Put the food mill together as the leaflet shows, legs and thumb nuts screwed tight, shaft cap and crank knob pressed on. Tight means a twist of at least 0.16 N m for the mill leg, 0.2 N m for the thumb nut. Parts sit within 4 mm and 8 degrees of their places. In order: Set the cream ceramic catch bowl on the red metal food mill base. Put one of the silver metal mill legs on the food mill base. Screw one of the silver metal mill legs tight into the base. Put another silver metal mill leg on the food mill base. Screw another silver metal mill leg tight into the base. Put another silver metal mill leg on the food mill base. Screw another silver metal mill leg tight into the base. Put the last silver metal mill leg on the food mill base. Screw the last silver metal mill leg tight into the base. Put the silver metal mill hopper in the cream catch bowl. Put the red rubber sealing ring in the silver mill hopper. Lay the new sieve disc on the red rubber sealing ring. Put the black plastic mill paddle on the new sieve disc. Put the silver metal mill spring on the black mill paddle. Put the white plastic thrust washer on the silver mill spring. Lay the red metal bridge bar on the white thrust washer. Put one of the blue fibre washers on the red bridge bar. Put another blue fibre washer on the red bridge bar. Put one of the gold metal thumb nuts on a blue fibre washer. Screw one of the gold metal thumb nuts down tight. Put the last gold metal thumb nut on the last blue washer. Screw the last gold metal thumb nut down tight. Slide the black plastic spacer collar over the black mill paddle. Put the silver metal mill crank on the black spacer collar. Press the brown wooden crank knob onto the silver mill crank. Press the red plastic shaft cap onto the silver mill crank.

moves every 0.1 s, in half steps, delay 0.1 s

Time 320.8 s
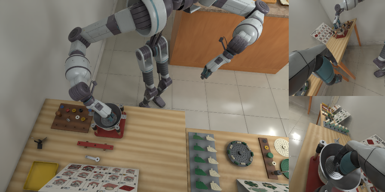C560 R452751353506600499581494442005t521547653i533571654m509576654e401705475 L611723417498600500579501561023t521472653i522412654m509446593e701679522

hold
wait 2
R501502498
R501504498
R500506500
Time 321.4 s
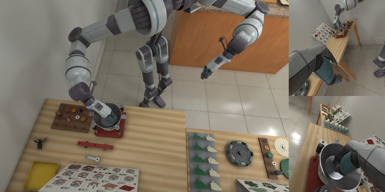C560 R452751353506600498581494442005t521547653i533571654m509575654e401705475 L611723417498600500579501561023t521472653i522412654m509446593e701679522

R500506500
hold
hold
R500500500
hold
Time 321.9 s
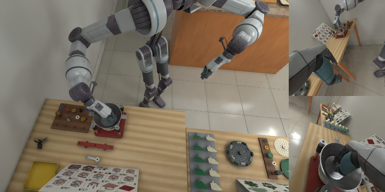C560 R452752353506600499581494442005t521547653i533571654m509576654e401705475 L611723417498600500579501561023t521472653i522412654m509446593e701679522

hold
R500502500
R500504500
hold
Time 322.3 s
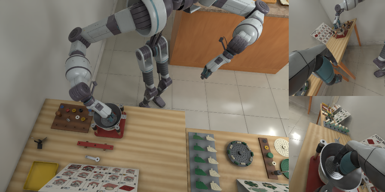C560 R452752353506600498581494442005t521547653i533571654m509576654e401705475 L611723417498600500579501561023t521472653i522412654m509446593e701679522

R500506500
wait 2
R500502500t501506498i499497499m500497499
R500496500t500499500i500499500m500499500
R501474498i500501500m500501500
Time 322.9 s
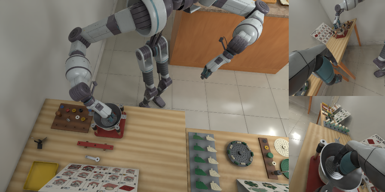C560 R452752353506600499581495442007t521547653i533572654m509576654e401705474 L611723417498600500579501561023t521472653i522412654m509446593e701679522

R500448500t500499500
R502422501i500501500m500501500
R502412501t500499500i500501500m500501500
R503418499t500495500i500505500m500505500
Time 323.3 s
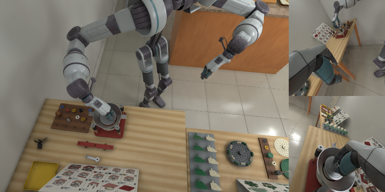C560 R452738353506600498581494442009t521545653i534573654m509578655e399701473 L611723417498600500579501561023t521472653i522412654m509446593e701679522

R500436500t500490500i500507500m500506500
R500456500
R500472500t501495500m500501500
R500488500m500499500
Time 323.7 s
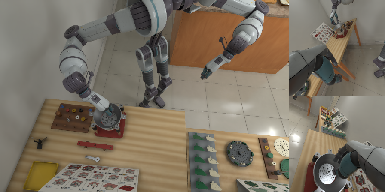C560 R452728353506600498581494442025t521536653i534580654m509583655e397698471 L611723417498600500579501561023t521472653i522412654m509446593e701679522

Rm500498500
Rm500497500
Rm500498500
hold
Rt500498500i500503501m500499499
Rt499488502i498515503m499490493
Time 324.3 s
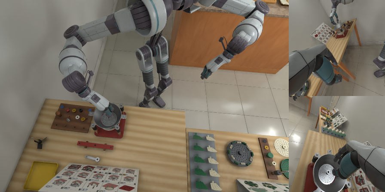C560 R452728353506600498581494442024t521536653i534581654m509580654e397698471 L611723417498600500579501561023t521472653i522412654m509446593e701679522

Rt499471502i497532503m498478472
Rt500459499i494540499m499476453
Rt502466498i492532496m499486451
Rt501477496i493519495
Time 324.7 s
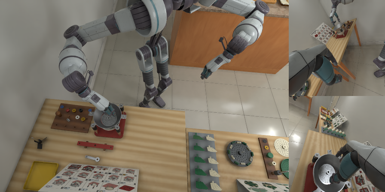C560 R452728353506600498581494442070t521497654i528622656m507554607e397698471 L611723417498600500579501561023t521472653i522412654m509446593e701679522

Ri494507497m502500486
hold
hold
R498488478500510500500t500507501i499499500
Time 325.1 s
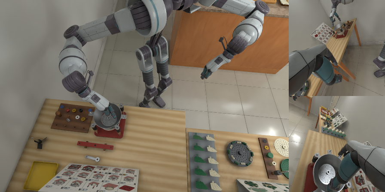C560 R452728353506600498581494442082t521487652i522625654m509554593e397698471 L611723417498600500579501561023t521472653i522412654m509446593e701679522

R496476455500520500500t500511501i499495500
R488466431500530500500t500513501i500493500
R479466421500536500500t500511501i500493499
R463466417499540502500t500511500i500495498
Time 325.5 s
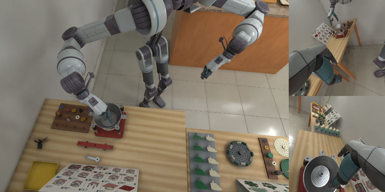C560 R450722341506600498569494428063t522500653i522615656m509554593e395696463 L611723417498600500579501561023t521472653i522412654m509446593e701679522

R451468423499540502500t500511500i500494499e488478459
R437474430497540501500t500511500i500493500
R426482437497540501500t500511500i500490500
R417490444497540501500t500511500i500489500
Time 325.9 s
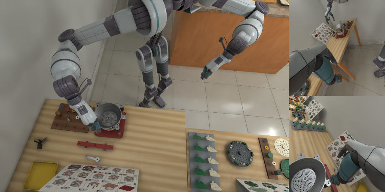C560 R438717327505600497547495412045t522514653i522606655m509554593e393693455 L611723417498600500579501561023t521472653i522412654m509446593e701679522

R411496453499540502500t500510500i500489500
R408500460499542502500t500509500i500489500
R406502466499542504500t500508500i501489500
R404506471499540504500t500508500i501489500
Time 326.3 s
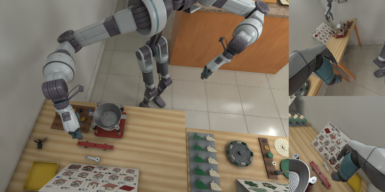C560 R420717318504600496520495402027t522525653i522592655m509554593e393693453 L611723417498600500579501561023t521472653i522412654m509446593e701679522

R402510475499540504500t500509500i501489500e499498504
R403514479499540502500t500509500i500495500e499498504
R401518483499542502500t500503500i501495500
R402518488499542504500t500503500
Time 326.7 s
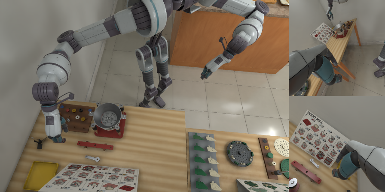C560 R401719314502600495493495400013t522535653i523583655m509554593e393693452 L611723417498600500579501561023t521472653i522412654m509446593e701678522

R400524491499540504500t500501499i500497499m500500499
R401524496499540504500t500506498i500493498m500500497
R399526500499540502500t500501500i500499500m500501500
R402528503501542503500t500503500i500498500m499500500
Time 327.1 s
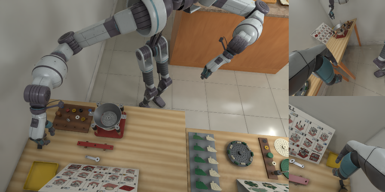C560 R381723312500600495466495406006t522538652i524577654m509554591e394694451 L611723417498600500579501561023t521472653i522412654m509446593e701679522

R403532505501542503500t501506499i501495499m500500497e502502494
R405534508501540503500t500499501i500502501m500500501
R405536512501540503500
R408540516500540504500
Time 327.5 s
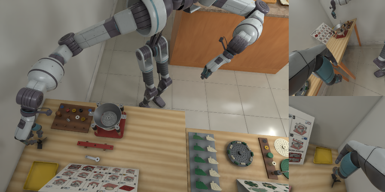C560 R362730314499600496441496419007t522538653i524578655m509554592e395695449 L611723417498600500579501561023t521472653i522412654m509446593e701678522

R416540519499538504500
R427536521499534502500
R443532521501528503500
R460524515501520503500
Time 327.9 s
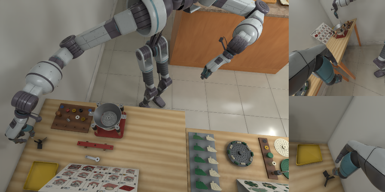C560 R348737318497600496424496435009t522537654i524580655m509554593e396698448 L611723417498600500579501561023t521472653i522412654m509446593e701678522

R477516510501512503500
R489508506
hold
hold
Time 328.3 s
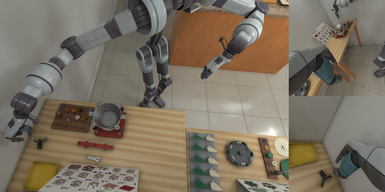C560 R345739319496600497421495439009t522537654i524580655m509554593e397699447 L611723417498600500579501561023t521472653i522412654m509446593e701678522

R500500500
hold
R503510503e500500506
R506528511500502500500e503508514
R507542516e507516520
R506550513500502500500e509520514
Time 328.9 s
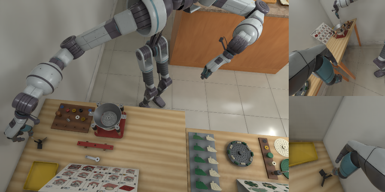C560 R345742320496600497420495440009t522537654i524580655m509554593e397700450 L611723417498600500579501561023t521472653i522412654m509446593e701679522

R504550506499502502500e509518510
R501548503
R500540500
R500528500
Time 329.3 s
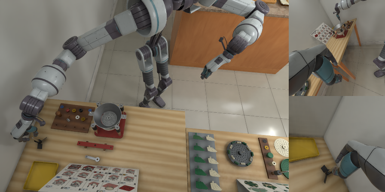C560 R346752322495600497420494440009t522537654i524580655m509554593e399704451 L611723417498600500579501561023t521472653i522412654m509446593e701679522

R500516500
hold
hold
hold
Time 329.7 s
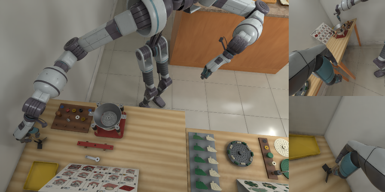C560 R346755321495600497420494440009t522537654i524580655m509554593e399705451 L611723417498600500579501561023t521472653i522412654m509446593e701679522

R502500501501500498500t500505500i500496500
R504500501t500506500i500494500
Rt500506500
Rt500506500i501494500
Rt500505500i501494500
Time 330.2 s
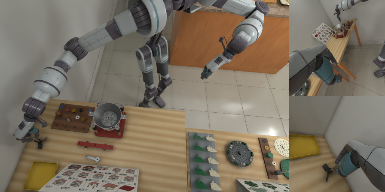C560 R347755322496600497420495440000t522544654i524574655m509554593e399705451 L611723417498600500579501561023t521472653i522412654m509446593e701679522

Rt500505500i501494500
Rt499501499i500498499
Rt500506498i501493498m500500498
Rt501512496i502488496m500499496
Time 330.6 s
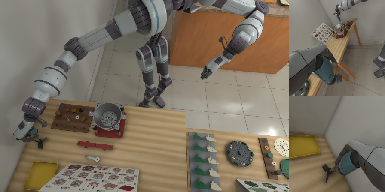C560 R347755322496600497420495440000t521545654i524571655m509554593e399704451 L611723417498600500579501561023t521472653i522412654m509446593e701679522

Rt502515495i503485495
Rm500500496
R500496500t502515495m500500496
R500490500m500500496
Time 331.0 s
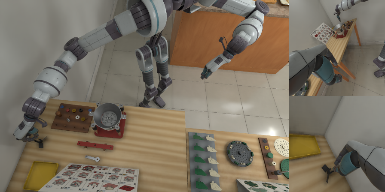C560 R346755322496600497420495440000t521547653i525570655m509554587e399704451 L611723417498600500579501561023t521472653i522412654m509446593e701679522

R500482500m500500496
R502474501t503512497i501488496m500500496
R502466501t504507498i500492497m500500496
R502458501t502507498i500493497m500500496
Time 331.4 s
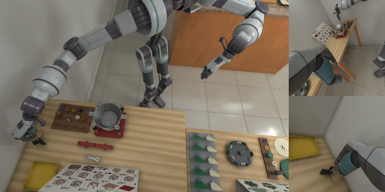C560 R347750322496600497420495440000t521551652i526565654m509554582e398703451 L611723417498600500579501561023t521472653i522412654m509446593e701679522

R500460500t502507498i501493498m500501497
R500472500t501509497i501492497
R500486500t502510496i502490496m500502499
Rt502511496i502489496m500501499
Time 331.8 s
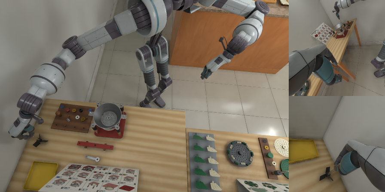C560 R347744322496600497420495440000t520551652i525565654m509555579e398701451 L611723417498600500579501561023t521472653i522412654m509446593e701679522

hold
R500500500
B502503500
B508509500
B516516501
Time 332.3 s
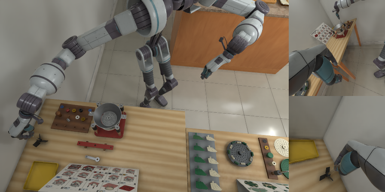C560 R347745322496600497420495440000t520551652i526565654m509556579e399701451 L612723417499600500579501561023t521472653i522412654m509446593e703679522

B523524502
B528530502
B532534502
B533535502
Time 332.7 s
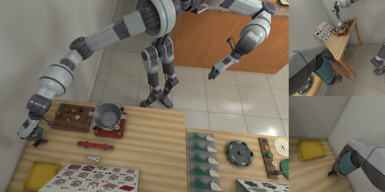C560 R364744320496600497420495440000t520551652i526565654m509556579e414701449 L629723416498600500579501561023t521472653i522412654m509446593e718679521

B532534502
B528530501
B523525501
B517518501
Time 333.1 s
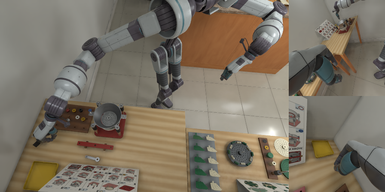C560 R382744318496600497420495440000t520551652i526565654m509556579e432701447 L646724415498600500579502562023t521472653i522412654m509446593e735679521

B510511501
hold
hold
hold
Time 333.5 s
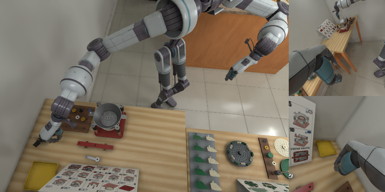C560 R386744317496600497420495440000t520551652i526565654m509556579e436701447 L650723415498600500579502562023t521472653i522412654m509446593e738679521

hold
hold
hold
R514472503500498500500 B500500500
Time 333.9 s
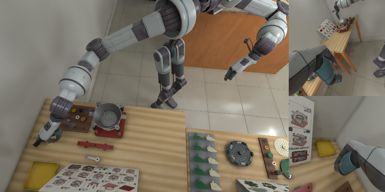C560 R386744317496600497420495440000t520551652i526565654m509556579e435701447 L650723415498600500579501562023t521472653i522412654m509446593e738679521

R528446506500496500500
R544420515500494500500
R558410522500494500500e489480524
R570406529500494500500e489478528
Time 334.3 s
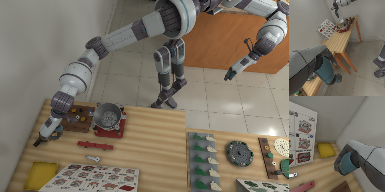C560 R393730320496600496422494437000t520551652i526565654m509556579e434699450 L649723415498600500579501562023t521472653i522412654m509446593e738679521

R578410537503492499500
R581420544503492499500
R584430550503492499500
R587438553501494498500e500496534
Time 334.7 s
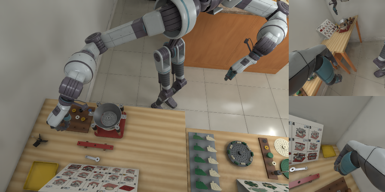C560 R409714328495600496426494433000t520551652i526565654m509556579e433697457 L649723415498600500579501562023t521472653i522412654m509446593e738679521

R592444555503494499500e499496536
R596456561503494499500e502498533
R600468562503492497500e504504538
R599484564503492497500e507508542
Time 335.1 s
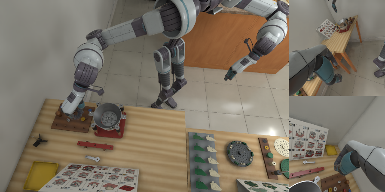C560 R428704340495600495429493430000t520551652i526565654m509556579e434697465 L649724415498600500579501562023t521472653i522412654m509446593e738679521

R600502562503492497500e513516539
R593532558503494499500e520526542
R583556547503494499500e522528549
R560570532501494496500e525526542
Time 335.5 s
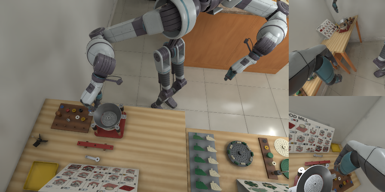C560 R446708351495600496432493427000t520551652i526565654m509556579e437701474 L649723415498600500579501562023t521472653i522412654m509446593e738679521

R538570517501494496500
R521556506
R512538502
hold
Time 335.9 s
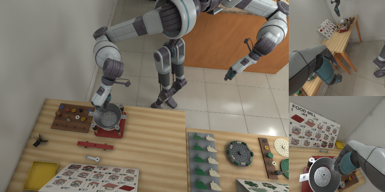C560 R452720353496600496434495425000t520551652i526565654m509556579e441706479 L649723415498600500579501562023t521472653i522412654m509446593e738679521

R502506501
hold
R500500500
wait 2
R472504489
